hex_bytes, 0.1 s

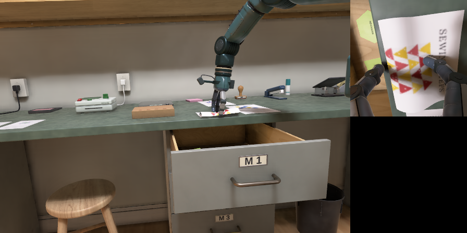R 150 134 788, -16 99 -2, -5 1 100, 66, tips 0 -43 122, 10 27 123, -10 49 123. Camera 336, -1 18 98, 100 5 0

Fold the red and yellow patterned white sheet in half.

8078037F67E87177FD617800800800800800800800800800
